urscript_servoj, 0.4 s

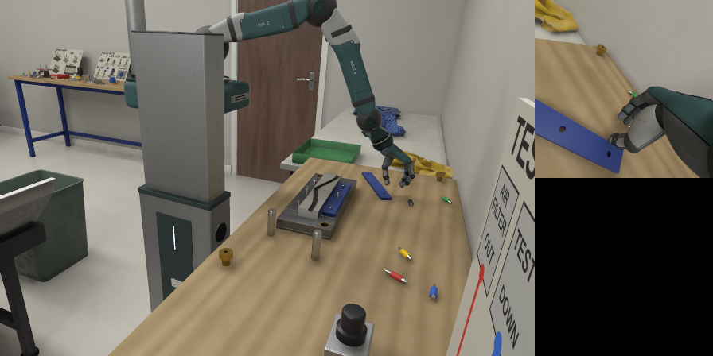R joints 71 65 91 -13 0, 272 -578 49, 0 0 -100, 32 -95 0, 30, tips 15 24 124, 21 68 125, 4 69 125. Torso joints 850. Base. Camera -943 -670 490, 85 39 -36, 43 -90 4
servoj([1.2438, 1.1268, 1.5949, -0.2280, -0.0031])
rq_move(176)
set_thumb([0.015, 0.024, 0.124])
set_index([0.021, 0.068, 0.125])
set_middle([0.004, 0.069, 0.125])
set_torso([0.850])
set_base([0.000, 0.000, 0.0000])

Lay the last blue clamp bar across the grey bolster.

servoj([1.1837, 1.0735, 1.6927, -0.2733, -0.0073])
rq_move(103)
set_thumb([0.015, 0.011, 0.125])
set_index([0.021, 0.083, 0.125])
set_middle([0.004, 0.083, 0.125])
set_base([0.000, 0.000, 0.0002])
